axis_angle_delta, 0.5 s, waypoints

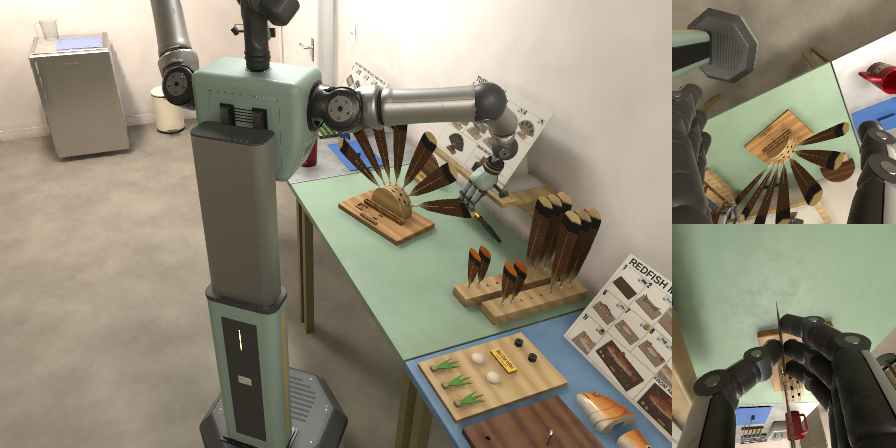R 400 -573 219, 9 32 -94, -84 54 10, 0, tips 0 -9 145, 23 6 147, 0 7 146, -23 7 147. L 479 199 564, 0 0 -100, 99 16 0, 126, tips 0 76 145, 23 -74 147, 0 -74 147, -23 -74 147. Base. Camera -1193 -636 1120, 80 26 -54, 32 -95 1

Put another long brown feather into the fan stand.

right position: 0.6 0.9 -0.4; rotation: 0.12 -0.99 -0.05 0.1; thumb: 0.0 0.8 -0.3; index: 0.0 -0.5 -0.2; middle: 0.0 -0.3 -0.1; ring: 0.0 -0.5 -0.2
left position: 0.0 0.0 0.0; rotation: -0.95 0.30 -0.01 0.1
base: 0.0 0.0 0.0
